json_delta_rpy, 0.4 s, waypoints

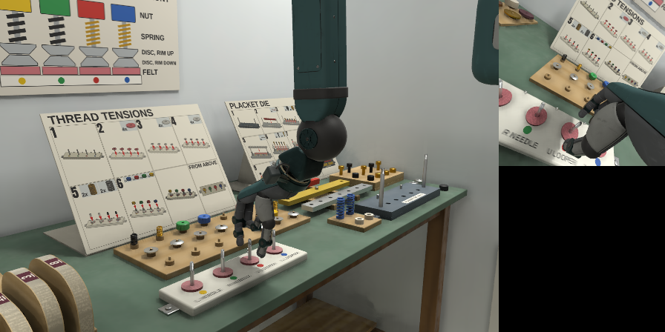R 526 73 50, 3 15 -99, 100 -8 2, 28, tips 15 17 124, 15 76 126, 6 43 74. Camera -18 574 341, 72 -66 -20, -68 -74 0

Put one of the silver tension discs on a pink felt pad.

{"arm": {"position": {"x": -0.3, "y": 0.0, "z": 30.7}, "rotation": {"roll": 0.0, "pitch": 0.1, "yaw": 0.0}, "thumb": {"thumb_x": 0.1, "thumb_y": -0.5, "thumb_z": 0.0}, "index": {"index_x": 0.0, "index_y": -0.3, "index_z": 0.0}, "middle": {"middle_x": 0.0, "middle_y": 0.1, "middle_z": -0.1}}}
